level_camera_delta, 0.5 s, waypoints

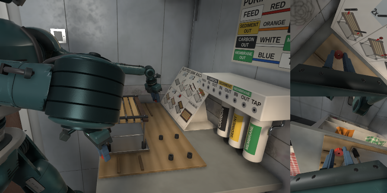R -131 378 506, 19 97 16, -66 0 75, 27. L 83 373 1094, 26 94 23, 66 0 -75, 27. Base. Camera 432, 1 31 95, 100 -3 0

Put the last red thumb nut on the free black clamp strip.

R525355531499462500473 L431383411501465500473 B500500500
